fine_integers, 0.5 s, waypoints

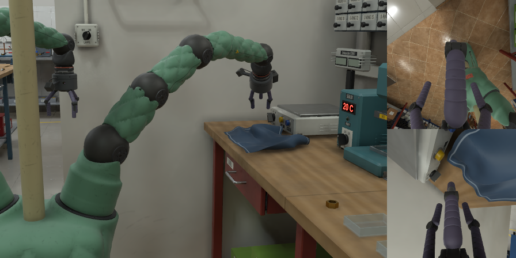R 524 -766 999, 59 -21 -78, -73 26 -63, 54. L 493 -49 974, 0 0 -100, 0 -100 0, 102. Camera -1183 -184 1269, 96 -18 -21, -18 -98 1
52357,-76616,99894,-15272,21605,-7645,5351,49272,-4878,97412,-31390,-12,40,10200

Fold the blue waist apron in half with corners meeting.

51385,-73791,105389,-9757,26815,-7727,7176,49265,-4869,97421,-31391,-14,38,10200
